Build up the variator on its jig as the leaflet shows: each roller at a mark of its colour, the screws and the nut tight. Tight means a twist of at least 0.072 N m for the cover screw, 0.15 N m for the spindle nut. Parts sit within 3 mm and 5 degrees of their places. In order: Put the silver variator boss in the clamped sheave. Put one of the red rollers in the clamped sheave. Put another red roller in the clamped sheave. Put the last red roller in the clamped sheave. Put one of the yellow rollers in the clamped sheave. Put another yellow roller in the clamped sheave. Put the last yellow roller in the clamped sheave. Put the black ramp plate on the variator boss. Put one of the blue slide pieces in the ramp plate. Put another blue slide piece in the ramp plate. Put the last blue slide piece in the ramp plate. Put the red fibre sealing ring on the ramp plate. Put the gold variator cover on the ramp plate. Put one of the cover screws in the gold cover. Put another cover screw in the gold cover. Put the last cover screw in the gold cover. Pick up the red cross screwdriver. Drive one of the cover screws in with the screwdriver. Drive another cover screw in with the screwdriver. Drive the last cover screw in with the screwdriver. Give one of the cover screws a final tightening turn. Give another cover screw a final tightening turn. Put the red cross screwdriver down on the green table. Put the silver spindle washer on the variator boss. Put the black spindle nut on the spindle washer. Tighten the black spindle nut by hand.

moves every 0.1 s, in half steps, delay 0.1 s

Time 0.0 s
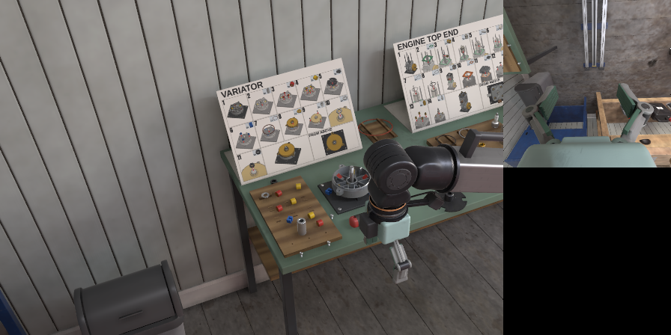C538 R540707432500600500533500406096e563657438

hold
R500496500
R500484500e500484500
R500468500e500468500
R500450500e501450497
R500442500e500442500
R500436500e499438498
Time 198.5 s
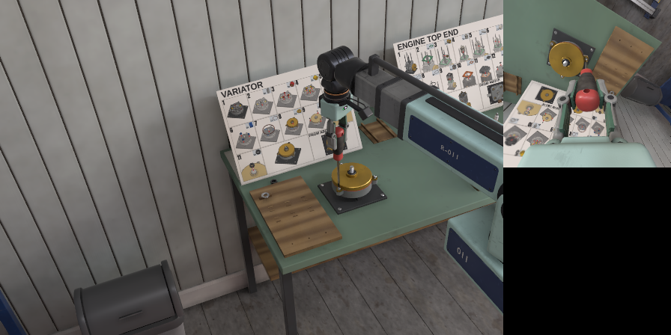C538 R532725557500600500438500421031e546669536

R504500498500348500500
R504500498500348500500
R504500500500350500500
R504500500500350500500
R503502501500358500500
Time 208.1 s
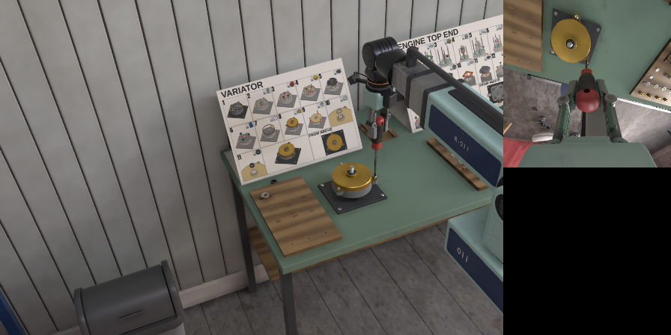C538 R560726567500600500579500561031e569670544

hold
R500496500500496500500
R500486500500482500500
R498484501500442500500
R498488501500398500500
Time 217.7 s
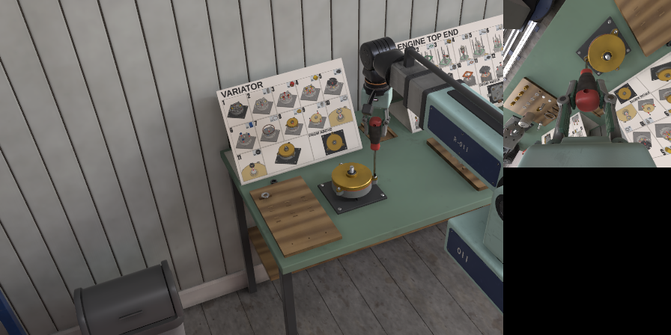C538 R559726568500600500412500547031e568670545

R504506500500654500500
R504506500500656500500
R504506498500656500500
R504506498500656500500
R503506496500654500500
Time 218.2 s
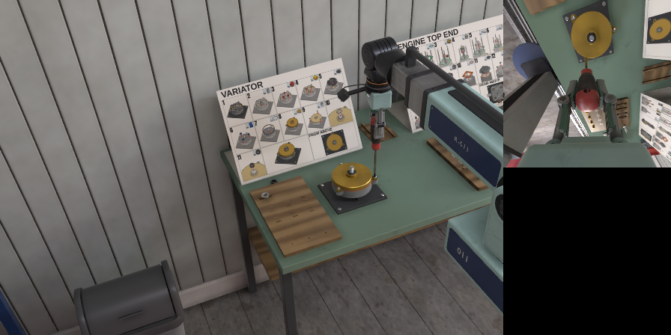C538 R560727568500600500503500600031e569670545

R501506497500646500500
R501506497500606500500
hold
hold
hold
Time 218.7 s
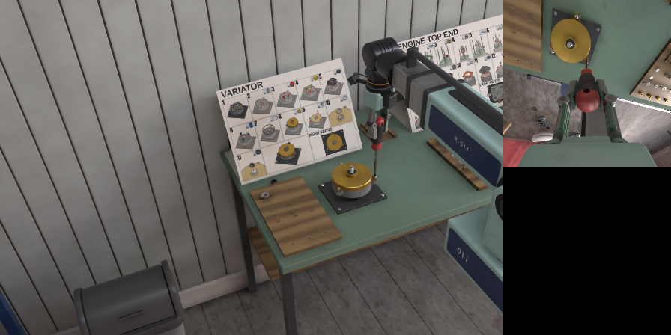C538 R561727567500600500580500560031e569670544

hold
R500496500500496500500
R498486501500482500500
R499484503500442500500
R499488503500398500500
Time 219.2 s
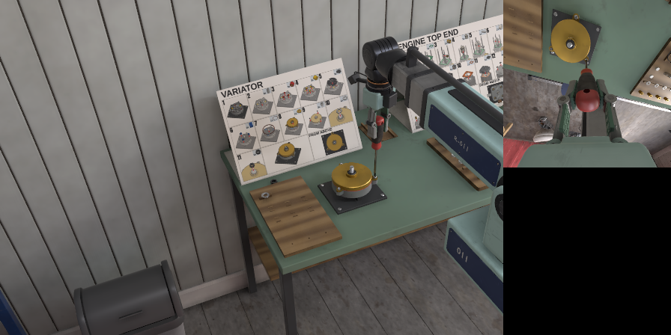C538 R560726567500600500577500564031e569670544

R499496503500366500500
R497500504500354500500
R496500502500350500500
R496500502500350500500
R496500502500348500500
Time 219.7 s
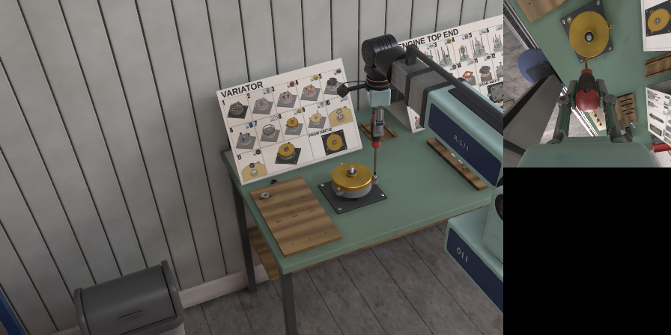C538 R560725568500600500491500600031e569669545

R496500500500348500500
R496500500500348500500
R495500498500350500500
R496500497500350500500
R496500497500350500500
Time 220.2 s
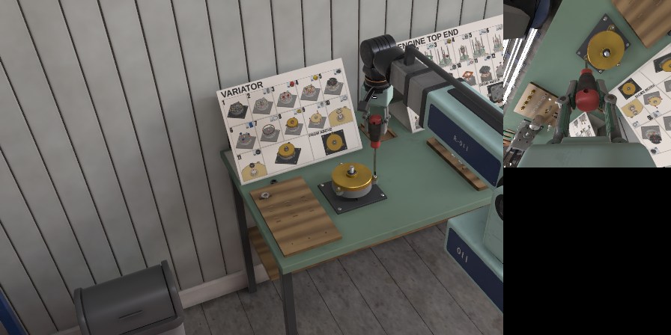C538 R559725568500600500404500527031e568669545

R498500496500350500500
R498500496500350500500
R500500496500350500500
R500500496500348500500
R502500495500348500500
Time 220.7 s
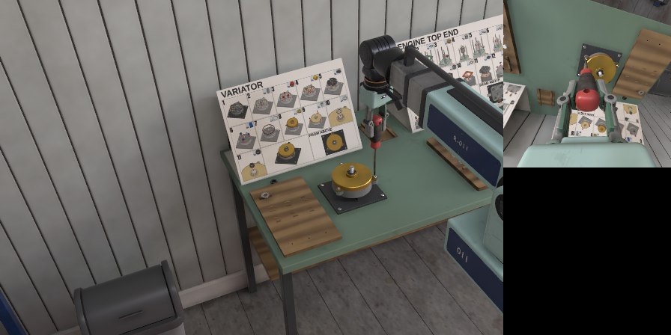C538 R559725567500600500424500435031e568669544

R503500496500348500500
R503500496500350500500
R504500498500350500500
R504500498500350500500
R504502500500358500500
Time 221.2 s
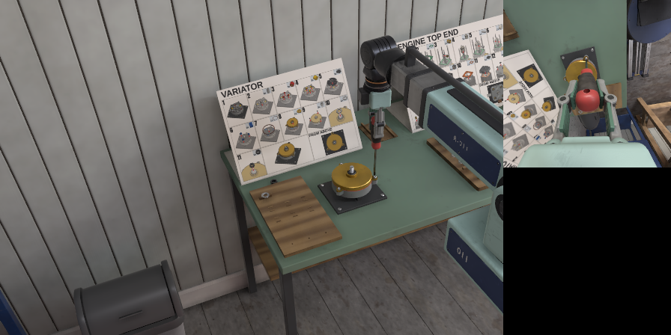C538 R559725566500600500524500403031e568669543

R504510500500398500500
R503516501500452500500
R500514500500530500500
R497508499500592500500
R496506500500634500500
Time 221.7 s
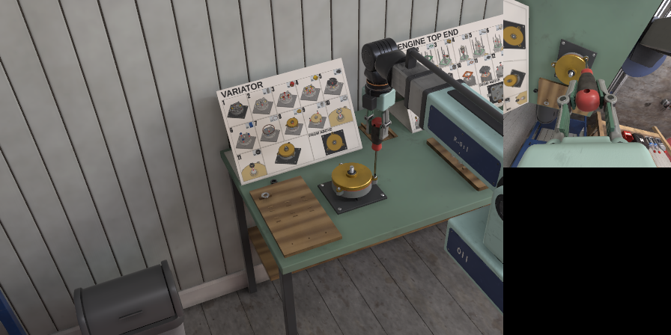C538 R560727566500600500562500422031e569670543

R496506500500650500500
R495506503500654500500
R495506504500654500500
R495506504500654500500
R498506505500654500500
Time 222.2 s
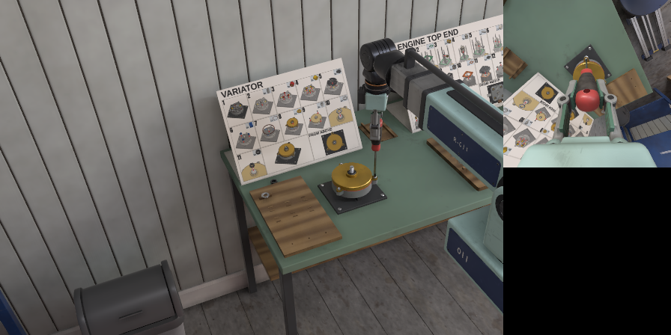C538 R559727567500600500462500408031e568670543

R498506505500654500500
R500506504500654500500
R500506504500656500500
R502506504500656500500
R502506504500656500500
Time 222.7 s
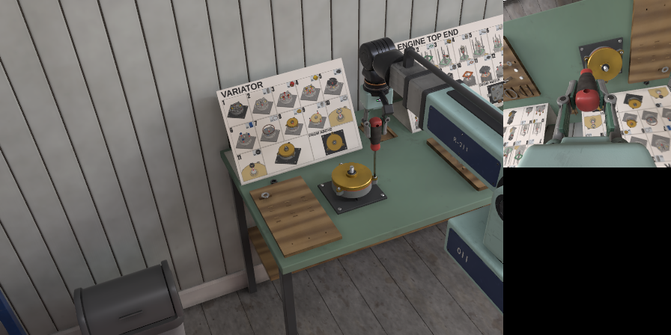C538 R559727568500600500400500493031e568670544

R504506503500654500500
R504506503500654500500
R505506502500654500500
R504506500500654500500
R504506500500654500500
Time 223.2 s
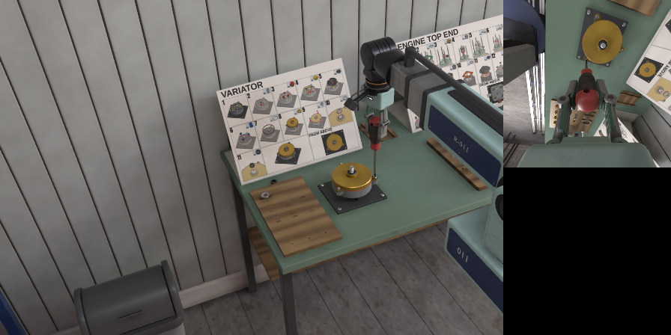C538 R560727568500600500449500586031e568670545

R504506498500656500500
R504506498500656500500
R503506496500656500500
R503506496500646500500
R501506497500604500500
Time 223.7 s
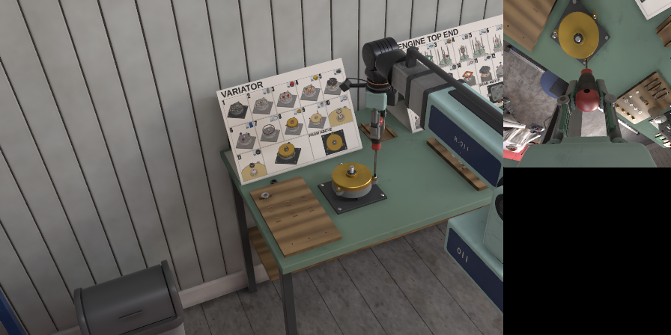C538 R560727568500600500555500584031e569670545

R499506498500558500500
hold
hold
hold
hold
R500496500500494500500
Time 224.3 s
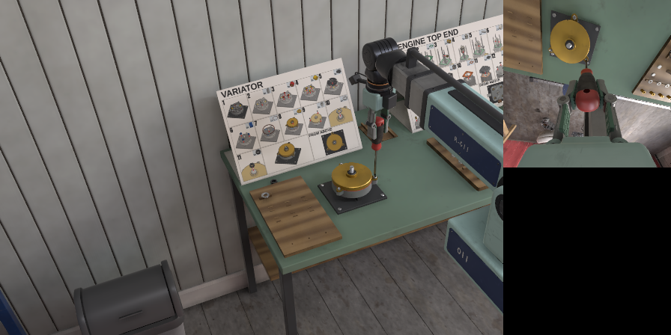C538 R560727567500600500580500559031e569670544

R501486502500482500500
R499484503500442500500
R499488503500400500500
R497496504500366500500
R497500504500354500500
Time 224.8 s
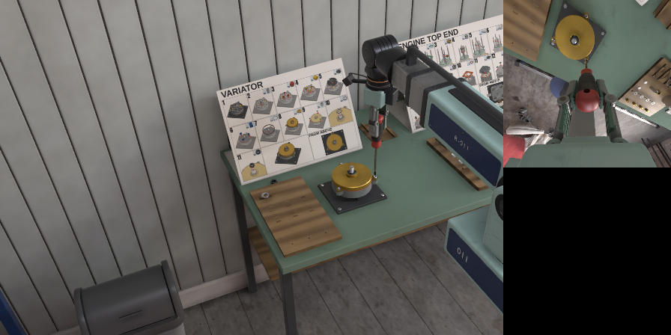C538 R560725568500600500554500584031e569669544

R497500504500350500500
R496500502500350500500
R496500500500348500500
R496500500500348500500
R496500500500348500500
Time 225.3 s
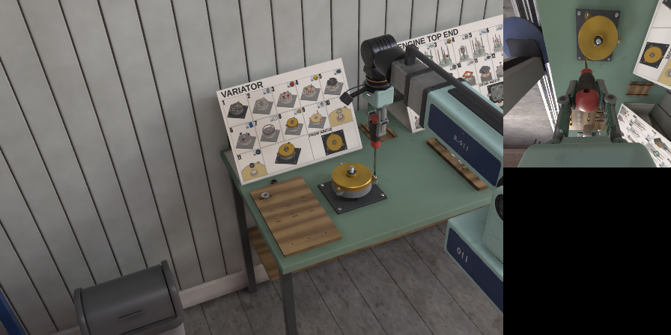C538 R560725568500600500450500586031e569669545

R497500499500350500500
R496500497500350500500
R497500495500350500500
R497500495500348500500
R498500496500348500500
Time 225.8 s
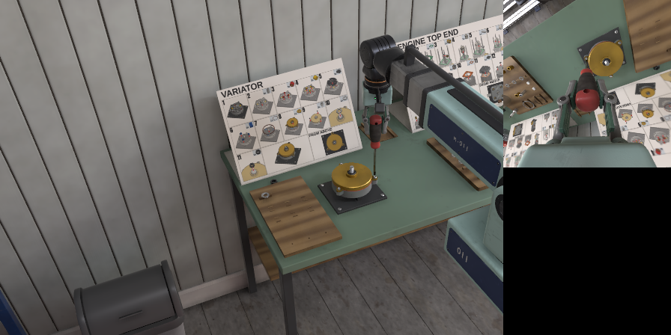C538 R559725568500600500400500495031e568669544

R500500496500348500500
R500500496500350500500
R502500495500350500500
R503500496500350500500
R504500498500348500500
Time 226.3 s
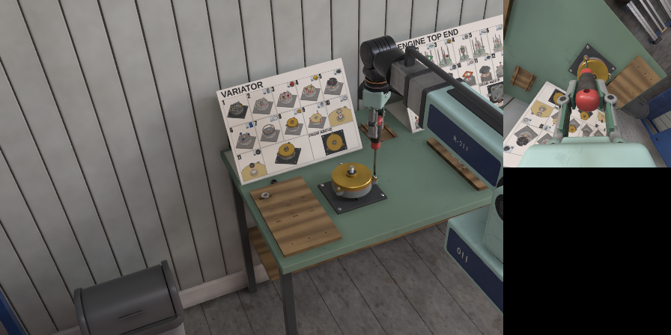C538 R559725567500600500459500409031e568669544

R504500498500348500500
R504500500500348500500
R504502500500358500500
R503510501500398500500
R502516499500454500500
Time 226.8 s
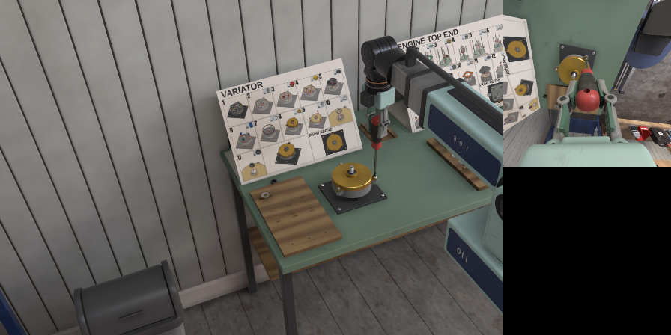C538 R560725567500600500561500421031e569669543

R499514498500530500500
R497508499500592500500
R496508500500634500500
R495506503500650500500
R495506503500654500500
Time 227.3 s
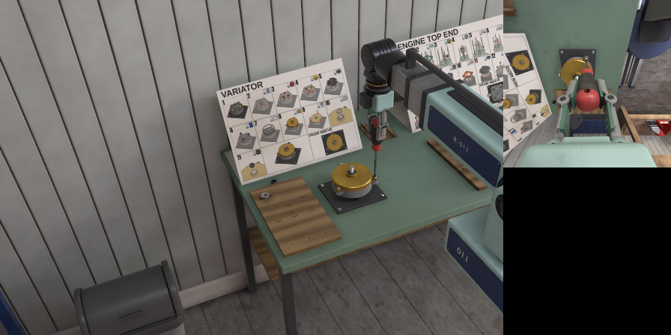C538 R560727566500600500527500404031e569670543

R495506504500654500500
R497506504500654500500
R498506505500654500500
R500506504500654500500
R500506504500654500500
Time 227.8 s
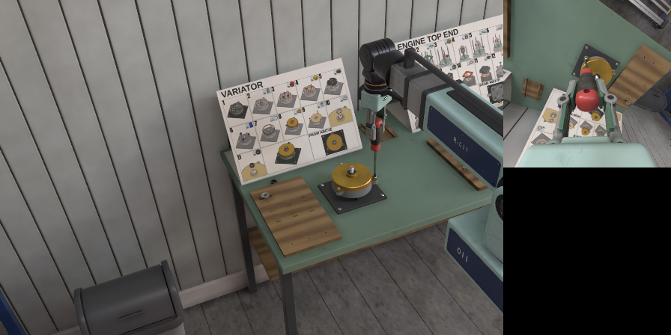C538 R559727567500600500426500433031e568670544

R500506504500656500500
R502506504500656500500
R502506504500656500500
R504506503500654500500
R504506503500654500500
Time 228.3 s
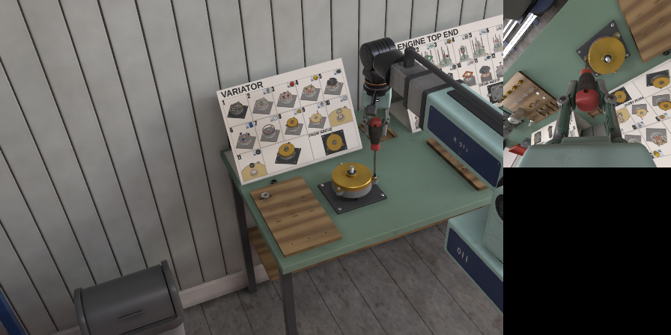C538 R559727568500600500407500537031e568671545

R504506503500654500500
R504506500500654500500
R504506500500654500500
R504506498500654500500
R504506498500656500500
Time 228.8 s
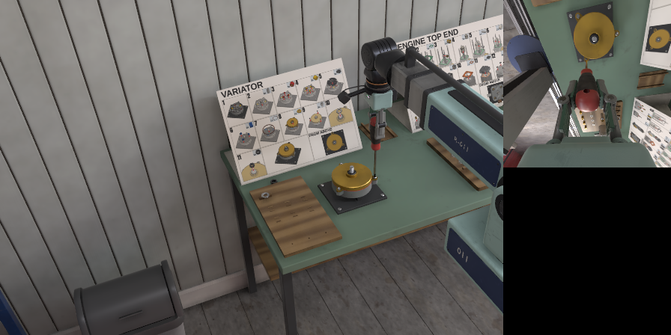C538 R560727568500600500491500600031e569671545

R503506496500656500500
R503506496500648500500
R501506497500606500500
hold
R500506500500520500500
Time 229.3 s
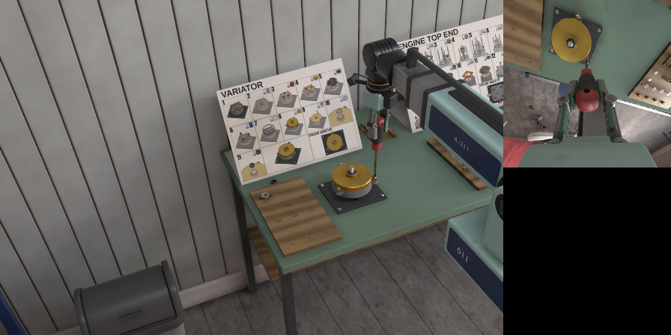C538 R561727567500600500578500563031e569671544

hold
hold
hold
R500494500500496500500
R500486500500482500500
R499484503500442500500
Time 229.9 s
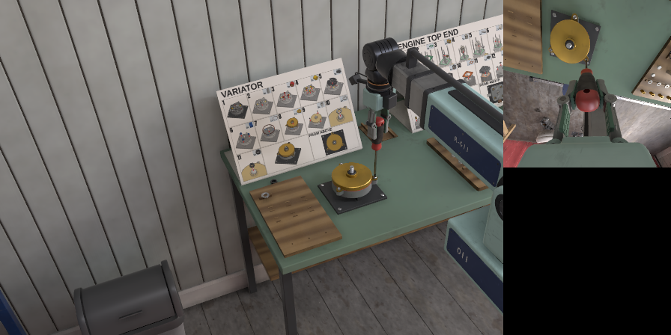C538 R561727567500600500580500561031e569671544

R499488503500398500500
R497496504500366500500
R497498504500354500500
R496500502500350500500
R496500502500350500500
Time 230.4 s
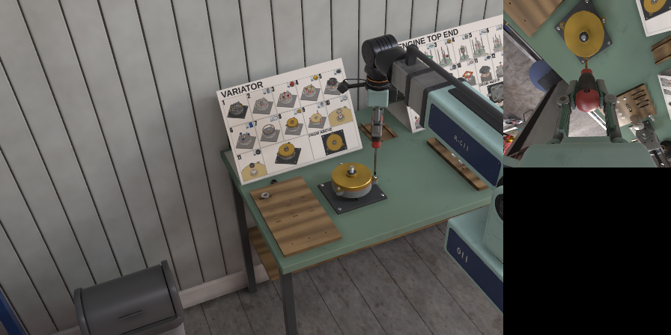C538 R560725568500600500513500599031e569669545

R496500502500348500500
R496500500500348500500
R496500500500348500500
R495500498500350500500
R496500497500350500500
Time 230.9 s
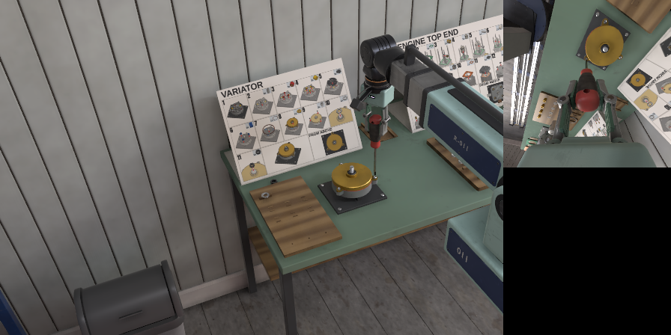C538 R559725568500600500418500557031e568669545

R496500497500350500500
R498500496500350500500
R498500496500348500500
R500500496500348500500
R500500496500348500500
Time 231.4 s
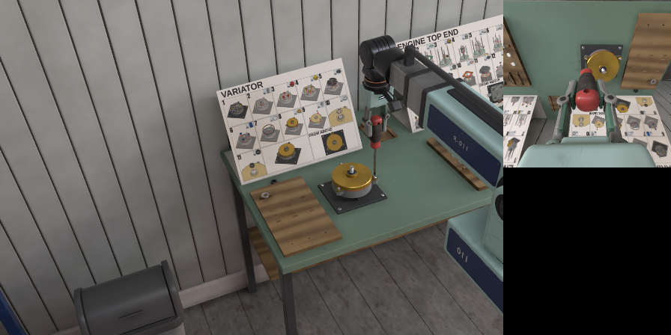C538 R559725567500600500418500443031e568669544

R502500495500350500500
R503500496500350500500
R503500496500350500500
R504500498500348500500
R504500498500348500500
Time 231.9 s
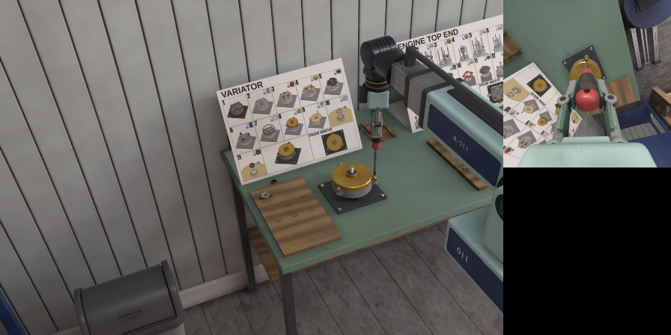C538 R559725567500600500513500401031e568669543

R504502500500356500500
R504510500500398500500
R502518499500446500500
R502516499
hold
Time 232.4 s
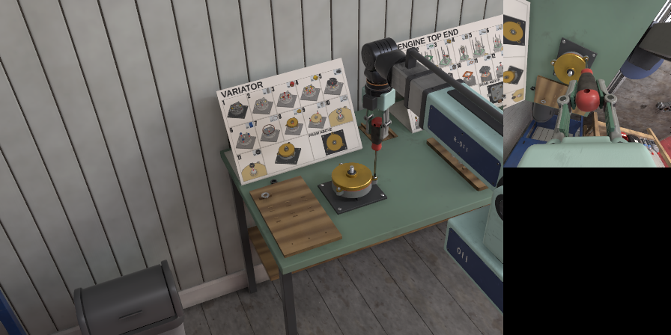C538 R560727566500600500572500430031e569670543

R500508500
hold
R500508500500500500500
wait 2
R498508501500534500500
R496508502500566500500
R496508502500592500500
